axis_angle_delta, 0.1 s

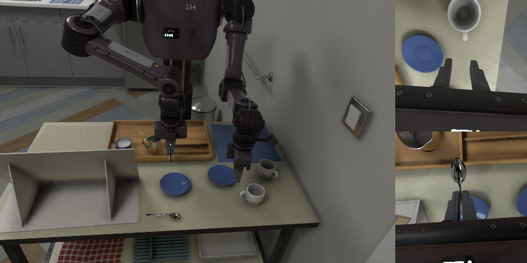R 407 -35 91, 0 0 -100, -6 100 0, 4. L 562 179 121, 0 0 -100, 99 -13 0, 30. Base. Camera 1207 -46 758, -81 11 -58, 8 99 7

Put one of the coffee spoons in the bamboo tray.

right position: -0.5 0.9 -0.1; rotation: 0.00 0.01 1.00 8.5; gripper: 0.4
left position: 0.0 0.0 0.0
